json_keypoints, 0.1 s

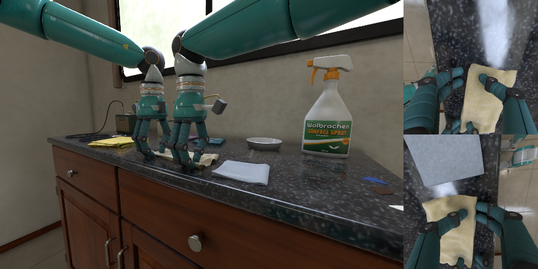R 445 256 835, 1 -1 -100, -100 3 -1, 14, tips 0 -14 142, 12 17 144, -12 16 144. L 458 395 837, 1 0 -100, 100 -3 1, 27, tips 0 23 145, 12 -21 147, -12 -21 146. Head 33 8. Camera 169 50 940, 83 54 -14, 55 -84 0
{"right": {"points": [444.2, 256.7, 954.8, 461.8, 255.0, 834.9, 428.0, 256.0, 834.7], "thumb": [0.0, -14.3, 141.9], "index": [11.5, 16.8, 144.4], "middle": [-11.5, 16.3, 144.3]}, "left": {"points": [456.6, 394.6, 956.9, 482.0, 394.3, 837.2, 434.7, 395.6, 836.5], "thumb": [0.0, 23.0, 145.3], "index": [11.5, -21.4, 146.5], "middle": [-11.5, -21.4, 146.5]}, "head": [0.578, 0.139]}

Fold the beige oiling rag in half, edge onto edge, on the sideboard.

{"right": {"points": [442.5, 257.4, 954.3, 453.1, 256.3, 834.4, 433.1, 256.9, 834.3], "thumb": [0.0, 1.9, 134.7], "index": [11.5, 2.1, 139.3], "middle": [-11.5, 1.6, 139.2]}, "left": {"points": [456.5, 394.8, 954.5, 482.6, 394.4, 834.9, 434.3, 395.7, 834.1], "thumb": [0.0, 22.8, 144.9], "index": [11.5, -23.4, 147.5], "middle": [-11.5, -22.9, 147.3]}}
